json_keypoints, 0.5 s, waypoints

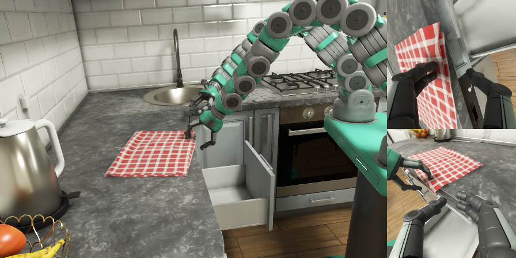R 731 -214 911, 50 73 -47, 82 -57 0, 17, tips 0 -18 146, 12 16 146, -12 16 146. L 719 -29 843, 60 -15 -79, -77 19 -61, 55, tips 0 37 145, 12 -35 147, -12 -35 146. Camera 598 1085 1324, 11 -93 -36, -99 -9 -6
{"right": {"points": [670.6, -301.7, 966.9, 715.9, -204.1, 910.6, 745.8, -224.9, 910.5], "thumb": [0.0, -17.7, 145.6], "index": [11.5, 15.9, 146.3], "middle": [-11.5, 15.9, 146.5]}, "left": {"points": [647.3, -11.1, 937.9, 690.1, -21.7, 820.2, 747.6, -35.6, 866.3], "thumb": [0.0, 36.7, 145.3], "index": [11.5, -35.4, 146.5], "middle": [-11.5, -35.4, 146.3]}}

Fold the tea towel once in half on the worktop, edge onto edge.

{"right": {"points": [682.1, -321.7, 963.7, 716.1, -216.6, 908.1, 765.9, -249.8, 908.1], "thumb": [0.0, -29.2, 145.6], "index": [11.5, 28.3, 146.3], "middle": [-11.5, 28.1, 146.5]}, "left": {"points": [644.1, -16.9, 943.2, 695.1, -25.1, 828.8, 749.4, -34.0, 877.2], "thumb": [0.0, 36.9, 145.1], "index": [11.5, -33.7, 146.5], "middle": [-11.5, -34.9, 146.3]}}
